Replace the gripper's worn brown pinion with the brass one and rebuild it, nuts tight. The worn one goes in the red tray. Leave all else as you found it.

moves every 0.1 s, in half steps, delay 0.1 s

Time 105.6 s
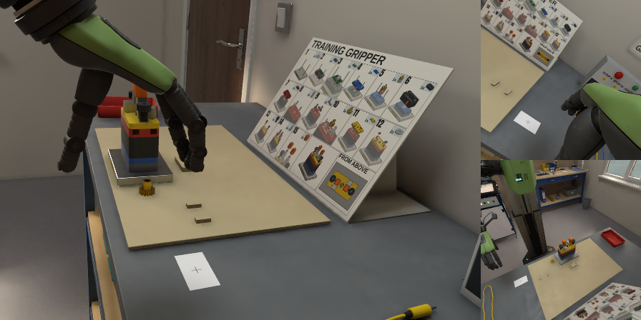C522 R475536350500600500592500538096t515488623i521606624m504606625r487607622e458426302

hold
Rm500498500
Ri498500500m500481499r500489501
Ri496500500m500456485r500458494
Ri495500500m502446462r502437467
Rm502460457r503451448
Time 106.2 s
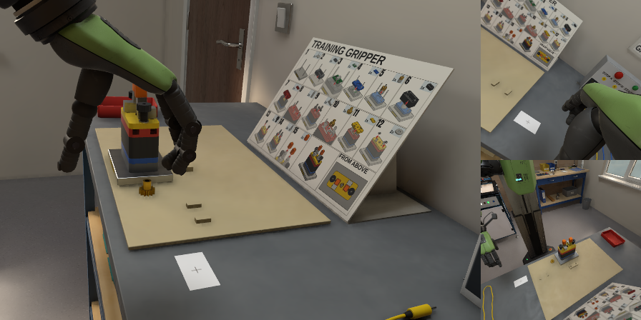C522 R475536350500600500592500538080t515488623i517606624m504560608r488561612e458426302

Ri498500500m502484470r502480458
Rr501497480
Rm500499494r500499493
Rt500501500i500499500m500500496r500500495
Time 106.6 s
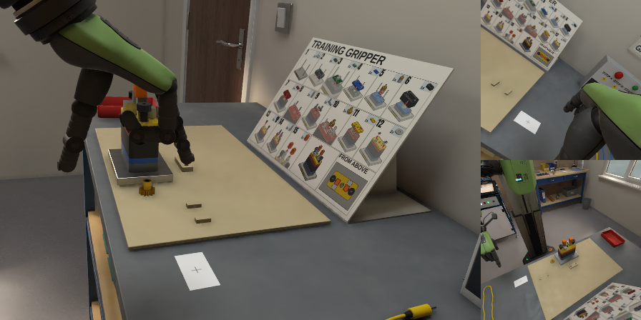C522 R475536350500600500592500538072t515488623i515605624m506544577r490540569e458426302

R498500494502504499500t500509501i500491501m500500497
R497502484508508500500t500514501i500488501
R494502473515514500500t500515501i500485501
R492504465520520498500t500513500i500486500
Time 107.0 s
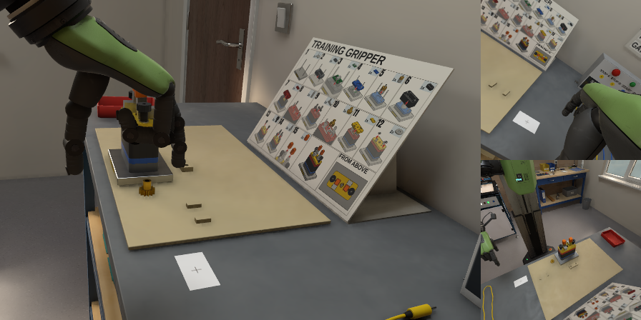C522 R474537347501600506594498533052t515501624i515592625m506544575r490540566e453431291

R490502467524524495500t500513500i500487500
R492502475524524491500t500503500i500498500
R497500484524524489500t501517499i501485499m500500498r500500499
R504498493523524487500t500503500i500496500m500500499r500499500
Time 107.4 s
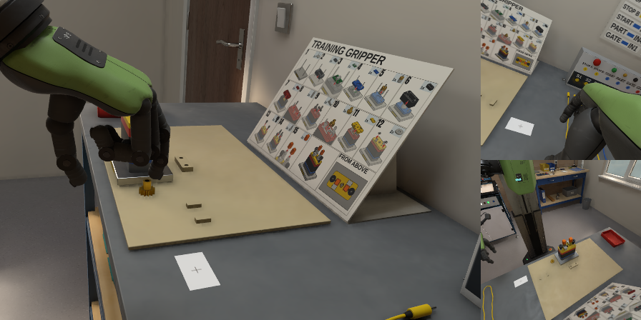C522 R473537342509597523598488514034t515513624i516580625m506544574r490540566e431453267

R510494499520524483500t499503500i499497500r500500501
R517492507520524482500t500510498i500489498r500500499
R524490516517524480500t500501500i499500500m500500501r500501500
R535488525513524481500t500498500
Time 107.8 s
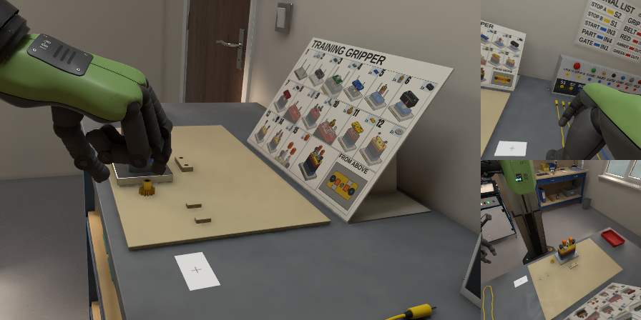C522 R478535343526591533597475494019t515523623i515569624m506544574r490540565e407486264

R544486535510522484500r500500501
R555486544503520489500
R563482548498518494500i500501500
R570478558492512502500
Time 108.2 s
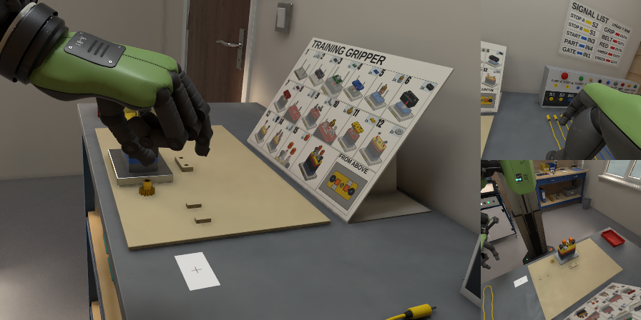C522 R489532352538587531592467479028t515517624i515576625m506544574r490540566e399522289

R577478562485504511500
R571478562480496518500
R560480553477490521500
R548482540478486523500
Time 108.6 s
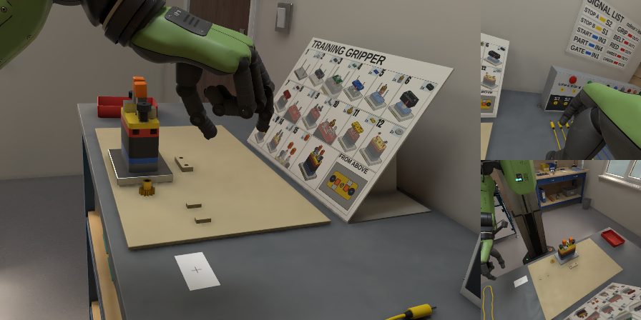C522 R503528364527594519596476484028t515517624i515576625m506544574r490540566e417532323

R536484529478486523500
R529486520480486523500
R526488515480484523500
R518490511483486520500
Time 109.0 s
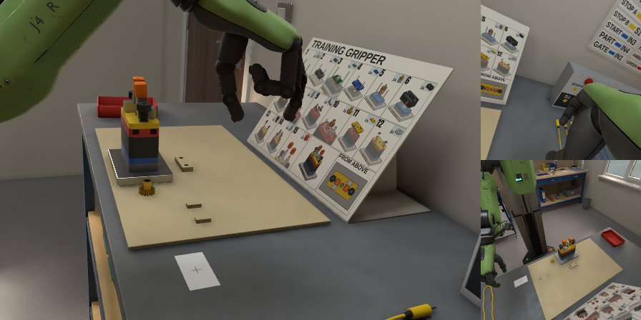C522 R509525369508599506600492498028t515517624i515576625m506544574r490540566e432527338

R512490505488490516500
R506494500493496511500
hold
hold
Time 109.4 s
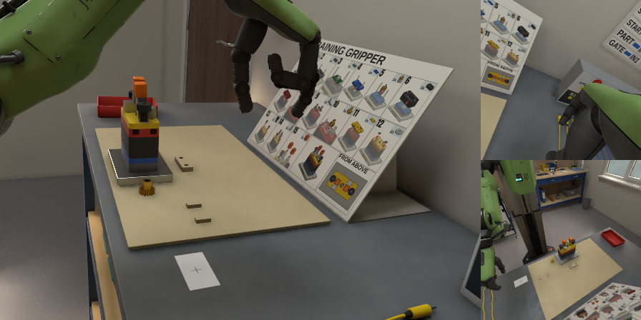C522 R510524369499600500600501502028t515517624i515576625m506544574r490540566e438524341

hold
B500500497
B500500489
B500500477
B500500466
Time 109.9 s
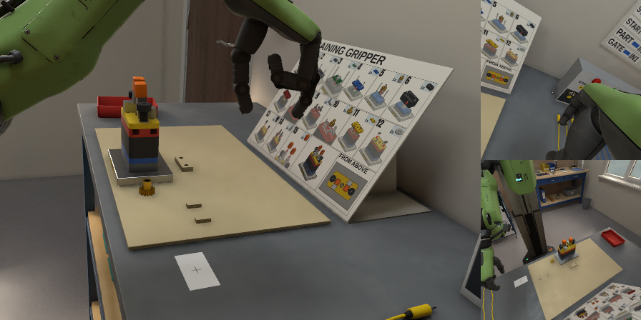C522 R510524366500600500600500500028t515517624i515576625m506544574r490540566e437524339

B500500456
R499500498 B500500448
B500500440
R498498499 B500500433
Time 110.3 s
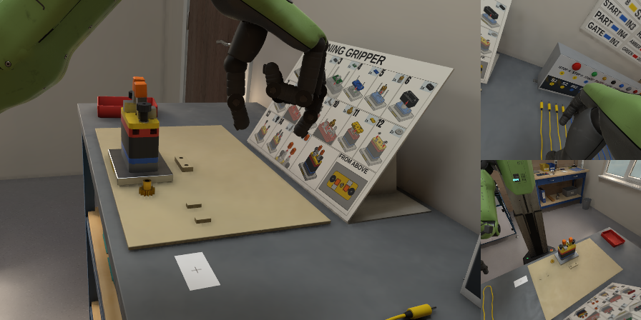C522 R508524344500600500599500486028t515517624i515576625m506544574r490540566e430524327

R498498499 B500500428
B500500423
B500500421
R500500500 B500500419
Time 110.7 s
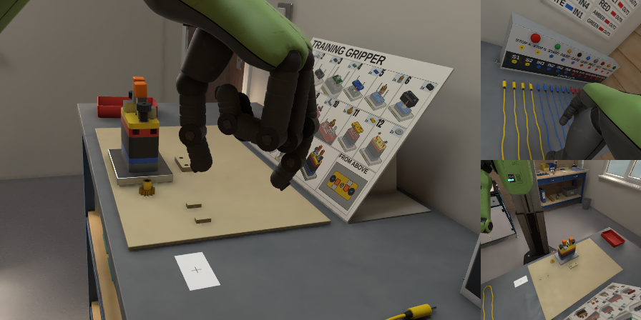C522 R498524312500600500594500465028t515517624i515576625m506544574r490540566e418524311

B500500419
B500500421
B500500424
B500500429
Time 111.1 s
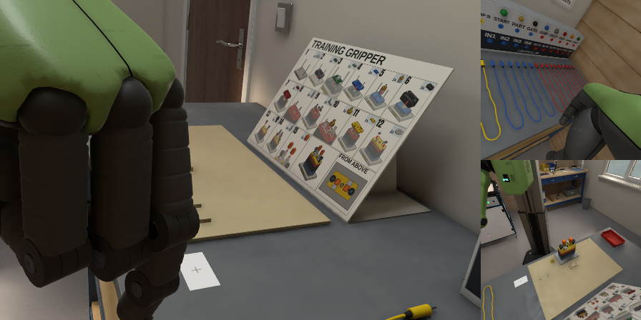C522 R479524280500600500583500444028t515517624i515576625m506544574r490540566e402524298

B500500435
B500500443
B500500450
B500500460
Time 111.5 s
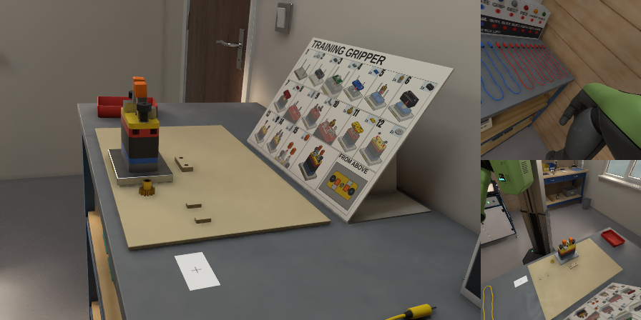C522 R460524258500600500571500429028t515517624i515576625m506544574r490540566e388524291

R502500501 B500500469
B500500480
B500500491
B494500498
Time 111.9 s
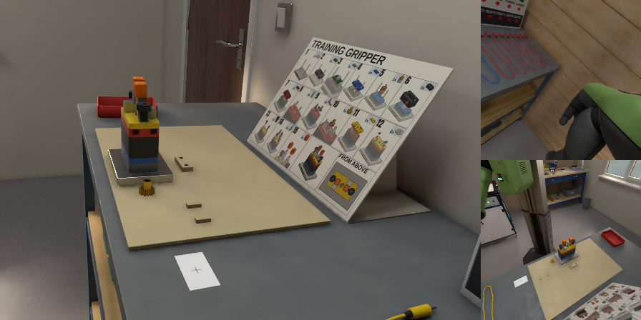C522 R450524250500600500565500424028t515517624i515576625m506544574r490540566e383524289

R501500502 B482500501
B468500501
B456500501
B446500500
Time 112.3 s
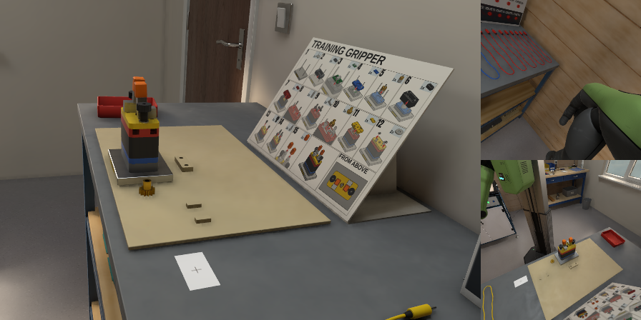C522 R443525255500600501565501424028t515517624i515576625m506544574r490540566e372524295

B440500500
B439500500
B442500501
R502500499 B448500501
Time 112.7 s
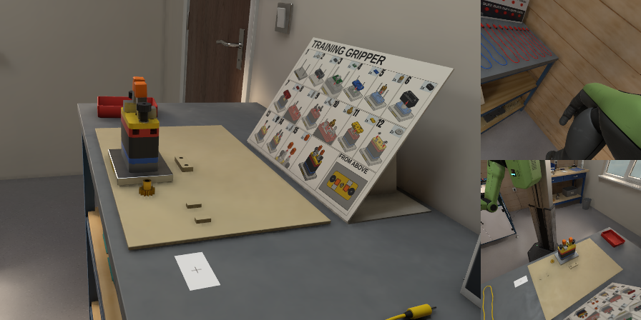C522 R420524267500600500565500424028t515517624i515576625m506544574r490540566e350524307

B458500500
B471500500
B486500500
B496500503
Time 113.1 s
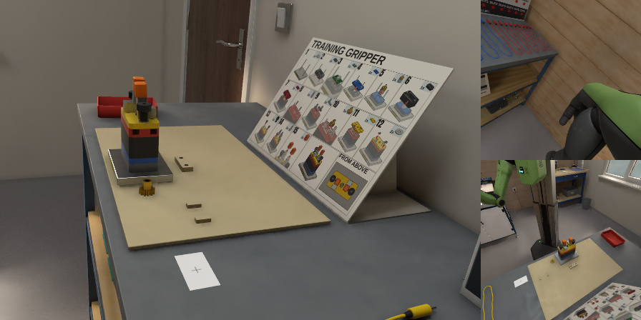C522 R405523275500600500565500424028t515517624i515576625m506544574r490540566e338524314

B501500509
B501500519
B500500528
R499498504500498500500 B500500537
